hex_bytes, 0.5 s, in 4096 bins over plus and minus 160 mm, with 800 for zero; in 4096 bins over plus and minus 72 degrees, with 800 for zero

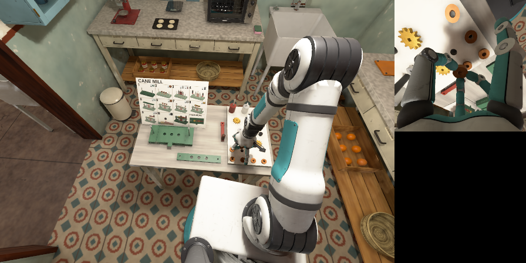R 247 857 393, 0 100 0, -98 0 20, 24, tips 0 -21 132, 92 -30 144, 12 16 132, -12 16 132, -95 -31 143. Base. Camera 926, 0 87 50, 100 0 0

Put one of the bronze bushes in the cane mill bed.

91EBC06948037FAADCF03800800800800800800800800800800800800800800800800800800
